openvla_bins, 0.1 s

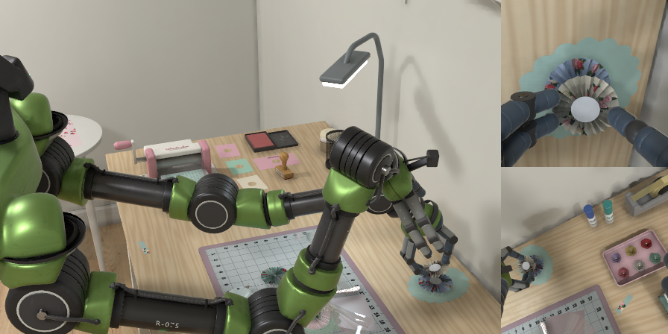R 303 88 1260, 59 66 47, -5 61 -79, 126, tips 0 -75 146, 12 74 147, -12 74 147. L 402 212 1593, 33 85 42, 93 -38 3, 40, tips 0 28 144, 12 -29 146, -12 -29 146. Camera 993, -3 -89 -46

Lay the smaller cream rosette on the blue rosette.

128 128 128 128 128 128 255 128 128 128 128 128 128 128 128 128 128 128 128 128 128 128 50 128 128 128 128 128 128 128 128 128
